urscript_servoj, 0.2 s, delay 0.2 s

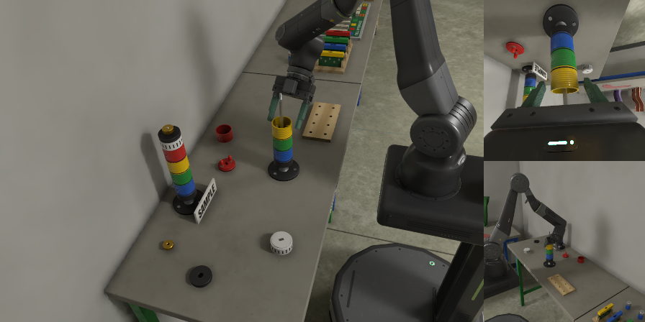R joints 20 33 96 48 68 56, 464 -28 186, 14 69 -72, -98 19 0, 76. Torso joints 520. Base. Camera 200 856 911, 31 -66 -69, -94 -34 -10
servoj([0.3452, 0.5738, 1.6726, 0.8382, 1.1939, 0.9713])
rq_move(78)
set_torso([0.520])
set_base([0.000, 0.000, 0.0000])

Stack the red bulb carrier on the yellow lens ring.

servoj([0.4238, 0.5860, 1.6428, 0.7993, 1.2518, 0.9409])
